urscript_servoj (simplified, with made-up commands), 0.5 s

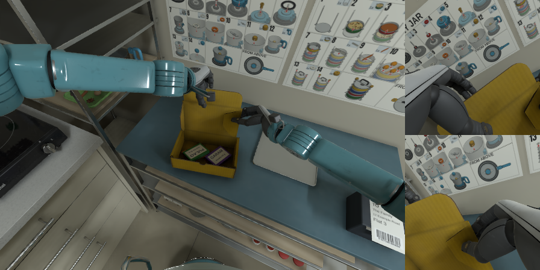R joints 35 41 -54 98 18 -22 113, 552 -109 154, 28 86 -42, 93 -34 -9, 0, tips 15 39 123, 21 54 125, 3 55 124. L joints 95 19 -108 91 34 -46 91, 586 -12 226, 22 -23 -95, -93 24 -27, 58, tips 15 -10 125, 21 -83 125, 4 -83 125. Torso joints 391. Base. Head 0 52. Camera 117 0 620, 62 0 -79, 0 -100 0
right: servoj([0.6078, 0.7223, -0.9462, 1.7043, 0.3063, -0.3902, 1.9654])
right: rq_move(255)
right: set_thumb([0.015, 0.039, 0.123])
right: set_index([0.021, 0.054, 0.125])
right: set_middle([0.003, 0.055, 0.124])
left: servoj([1.6519, 0.3352, -1.8846, 1.5857, 0.6002, -0.7988, 1.5832])
left: rq_move(101)
left: set_thumb([0.015, -0.010, 0.125])
left: set_index([0.021, -0.083, 0.125])
left: set_middle([0.004, -0.083, 0.125])
set_torso([0.391])
set_base([0.000, 0.000, 0.0000])
set_head([0.0005, 0.9081])

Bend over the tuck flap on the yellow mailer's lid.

right: servoj([0.4843, 0.6406, -0.8081, 1.7618, 0.1054, -0.5376, 2.0656])
right: set_thumb([0.022, 0.062, 0.112])
right: set_index([0.020, 0.041, 0.119])
right: set_middle([0.005, 0.044, 0.117])
left: servoj([1.6404, 0.2934, -1.8740, 1.4657, 0.6827, -0.7492, 1.5446])
left: rq_move(102)
left: set_thumb([0.015, -0.010, 0.124])
set_base([0.000, 0.000, -0.0001])
set_head([0.0023, 0.9078])
